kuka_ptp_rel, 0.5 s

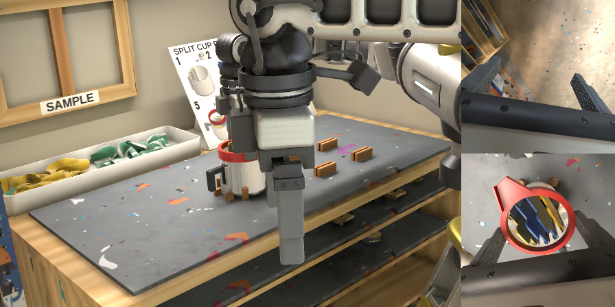R joints 74 77 -68 114 -91 97 -160, 375 -356 970, 0 0 -100, -28 96 0, 103. L joints -17 122 33 111 123 -90 35, 359 317 1119, 0 0 -100, 0 100 0, 110. Torso joints 407. Base. Camera 410 838 1377, -1 -94 -33, -100 3 -7

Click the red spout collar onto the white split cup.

R: PTP_REL {A1 0.58, A2 -0.18, A3 0.68, A4 -0.18, A5 0.57, A6 1.13, A7 -0.32}
R: GRIP(110.0)
